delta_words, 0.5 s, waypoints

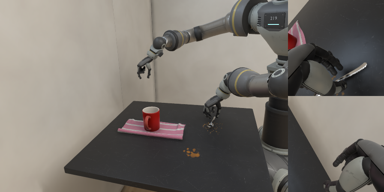R -19 319 1225, 0 100 0, -100 0 -10, 19, tips 13 18 105, 13 61 105, 5 36 62, -8 34 55, -18 33 51. L 308 474 988, 13 99 -5, 92 -14 -37, 19, tips 13 -25 104, 21 -56 106, 5 -56 105, -9 -34 52, -18 -33 47. Camera 505, -2 33 94, 100 6 0

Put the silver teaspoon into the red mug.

R right 0 open 1t500499500m500500500r500500499l500500500 L right 4 up 2 near 5 cw 3 open 15t500508501i499494500m500492500r500500504l500500503
